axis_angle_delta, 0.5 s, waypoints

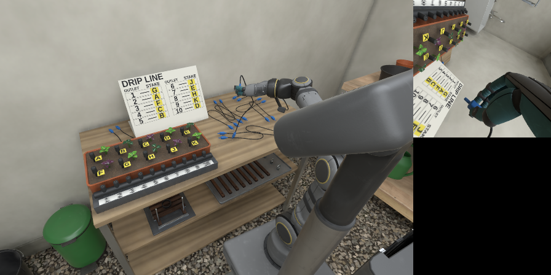R 490 -26 1168, 94 4 -33, 1 99 15, 6, tips 14 30 104, 18 49 105, 3 48 105. Base. Camera -146 396 1544, 71 -32 -63, -41 -91 0

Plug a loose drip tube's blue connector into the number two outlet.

position: -0.6 0.5 3.3; rotation: -0.47 -0.65 0.60 15.7; gripper: 0.0; thumb: 0.4 3.4 -2.0; index: -0.2 -2.3 -1.2; middle: 0.2 -1.1 -0.6
base: 0.0 0.0 0.0
